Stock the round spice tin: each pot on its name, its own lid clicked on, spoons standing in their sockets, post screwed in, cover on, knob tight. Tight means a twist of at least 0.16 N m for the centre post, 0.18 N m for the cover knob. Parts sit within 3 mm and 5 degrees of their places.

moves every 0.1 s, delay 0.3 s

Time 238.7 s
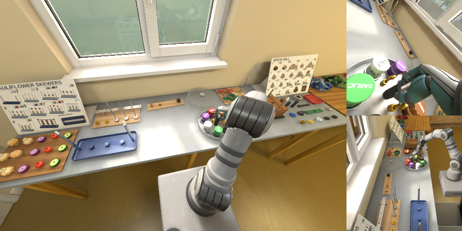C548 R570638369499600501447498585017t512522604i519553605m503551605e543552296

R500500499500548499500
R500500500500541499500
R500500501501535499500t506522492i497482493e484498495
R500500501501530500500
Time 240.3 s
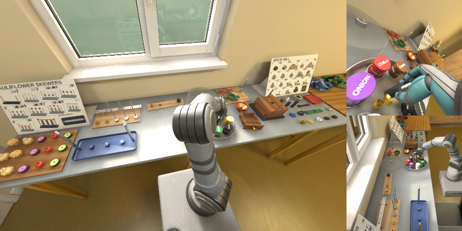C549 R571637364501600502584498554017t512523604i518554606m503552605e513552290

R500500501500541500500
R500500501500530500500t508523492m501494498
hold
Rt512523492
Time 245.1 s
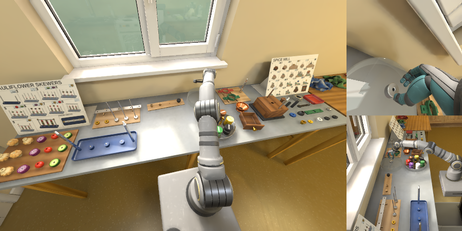C549 R555633430501600499531500595028t512519605i517560606m504560605e531581328

R500501500
hold
hold
hold
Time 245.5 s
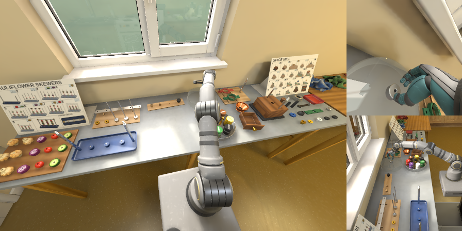C549 R555634430500600500531500595028t512519605i517560606m504560605e532582328

Rt500494500i500505500m500505500
R500500500t500492500i500508500m500508500
R501505500
R501510500
R501515500
R501517500
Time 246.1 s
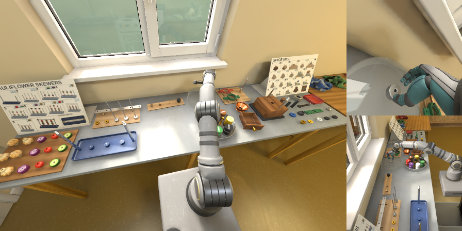C549 R555635430500600500531500595038t512514605i517565606m504565605e532582329

R501516500
R501512500
R500507500
hold
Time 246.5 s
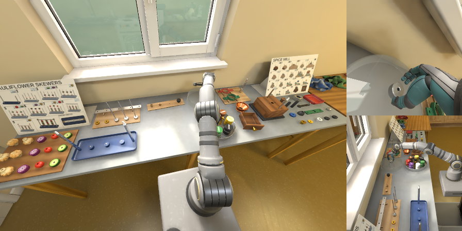C549 R556639430500600500531500595044t512511605i517568606m504568605e532583329

hold
hold
hold
R501500500t500506500i500495500m500495500
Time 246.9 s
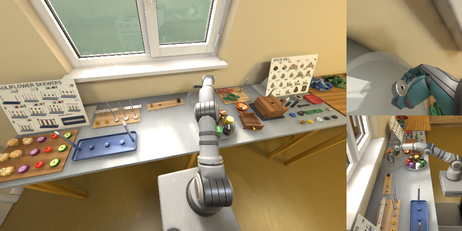C549 R556642430500600500531500595044t512511605i517568606m504568605e532584329

hold
Rt500506500i500495500m500495500
Rt500505500i500494500m500495500
Rt500501500i500494500m500495500
Rt500499500i500493500m500495500
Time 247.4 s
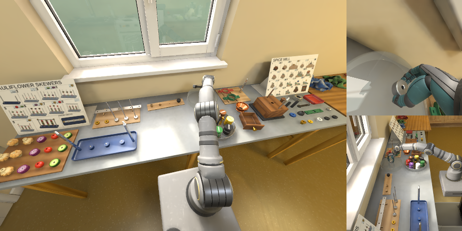C549 R556642430500600500531500595034t512516605i517563606m504563605e532584329

Ri500499499m500495500
Rt501507499i500495499m500499500
Rt502518496i500490497m500498499
Rt502525493i500485496m500496498
Rt502519495i500488497m500496498
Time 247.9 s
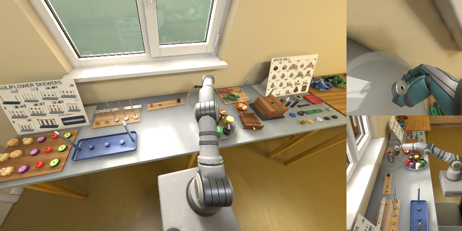C549 R556642430500600500531500595029t512517605i518559606m504558605e532584329

Ri499487497
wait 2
R500489499
R500478499
R501460495500498500500t502519495i499486496m500495498
R503446489500496500500t502521494i499484495m500494498
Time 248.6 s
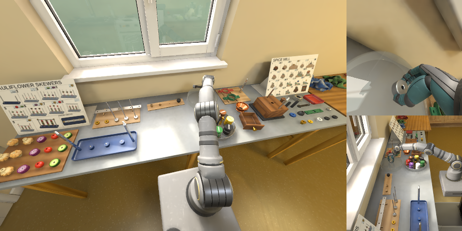C549 R556642430500600500531500595028t512518604i518559606m503558605e532584329

R505439478500491500500t503523493i499482495m500493498
R507441467500486500500t503525492i500482494
R510451454500481500500e507451460
R511462445500478500500
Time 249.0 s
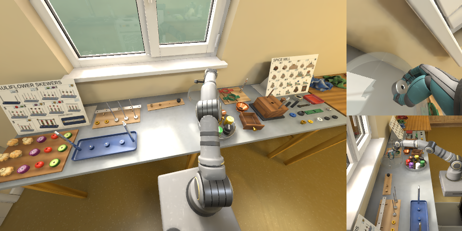C549 R556626427500600500527500596027t512518604i517559606m503558605e533576325

R512474440500477500500
R512484438500476500500
R513491437499476500500
R513496436499476500500
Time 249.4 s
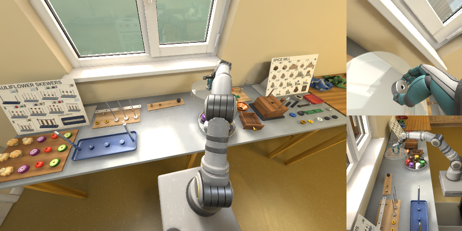C549 R559613408501600501502499600027t512519604i519559606m503557605e535560307

R513498434499476501500
R513500433499477501500
R513502437499480501500
R511504444499484500500
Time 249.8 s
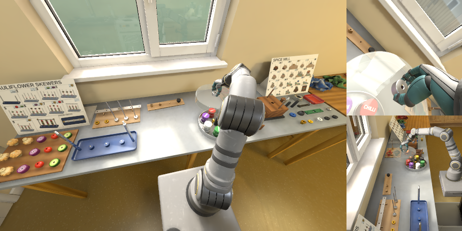C549 R563611386501600501475499597027t512519604i519559606m503557605e539552292

R508510460499489500500
R505517476
R503525490
R502528497
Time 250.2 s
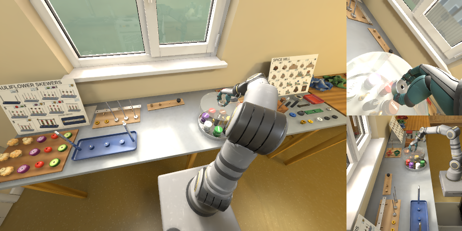C549 R570611367501600501457499590027t512519604i519559606m503557605e541547282

R501524499
R500516500
R500508500
R500503500500499500500
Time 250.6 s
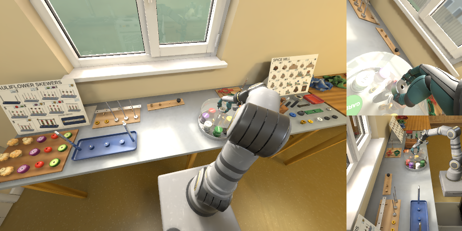C549 R571620364500600500455500589027t512519604i519559606m503557605e542547283

hold
hold
hold
R500504500
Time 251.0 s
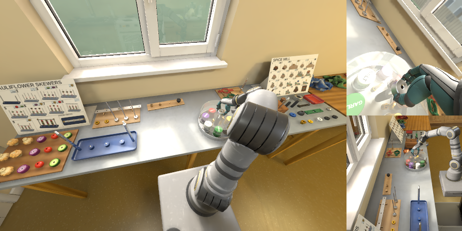C549 R571623364500600500454500589027t512519604i519559606m503557605e542548284

R501509500
R501513500
R501515500
R500515500
R500514500
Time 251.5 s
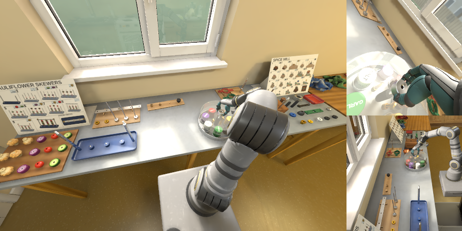C549 R571625364500600500454500589027t512519604i519559606m503557605e543548285

R500514500
R500513500
hold
hold
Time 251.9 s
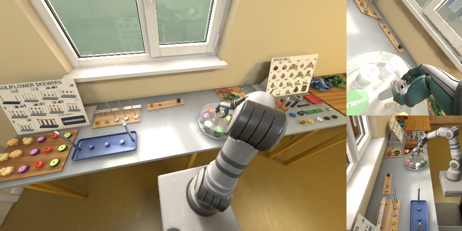C549 R571630364500600500454500589027t512519604i519559606m503557605e544549286

hold
R500501501t502519495i498486496m501495498
R500501501500501500500t501506499i499495499m500498499
Rt500499500i500501500m500501500
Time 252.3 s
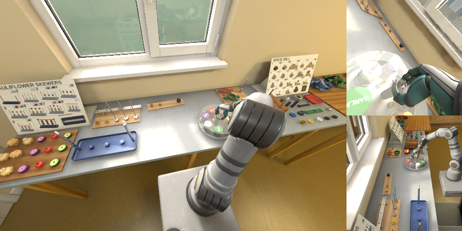C549 R571633364500600500454500589027t512518604i518559605m503557605e544549287

Rt500499500i501501500m500502500
Rt500499500i501502500m500502500
R500499500500501500500t500498500i500502500m500503500
R499491500500500500500t500495500i500506500m500506500
R499482501500499500500t500494500i499506500m500507501
R495473505t501496500i499504500
R490469511t501499500
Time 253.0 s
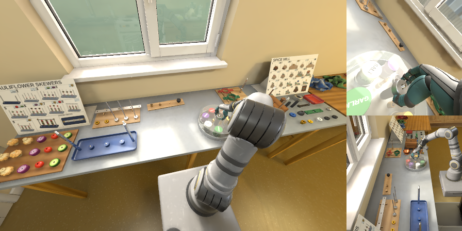C549 R571632364500600500455500589035t512515604i519563606m503561605e544549287

R477475522500499500500
R465484533500499500500
R456496541500498500500
R453504545500498500500
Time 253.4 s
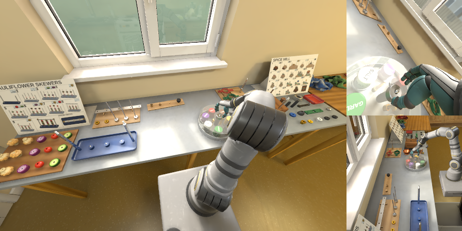C549 R569624366500600501454500589043t513511604i518567606m503566606e542548285

R451510546500498500500
R451513546500498500500
R451515546501498500500
R451516546501498500500
